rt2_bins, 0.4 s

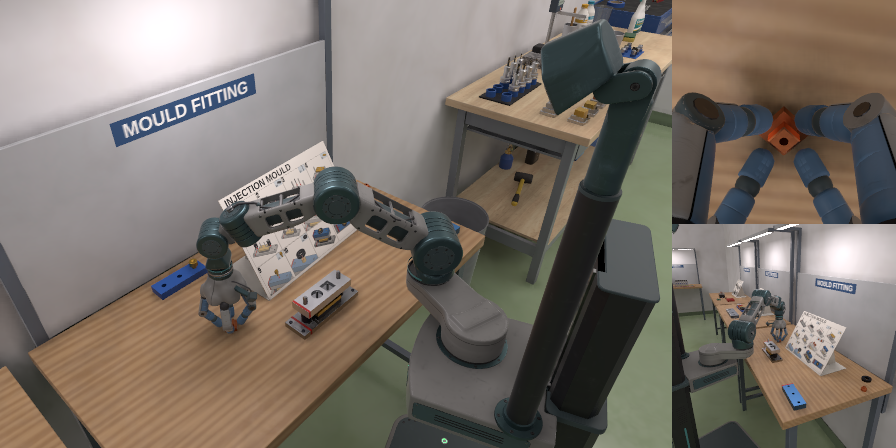R 634 113 878, 0 0 -100, 85 53 0, 32, tips 0 -26 157, 25 0 157, 0 25 157, -25 0 157. Base. Camera 42 817 1819, 32 -74 -59, -92 -39 -1

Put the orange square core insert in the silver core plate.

0 128 128 126 128 128 128 225 128 133 128 124 128 129 128 125 129 131 128 129 128 128 128
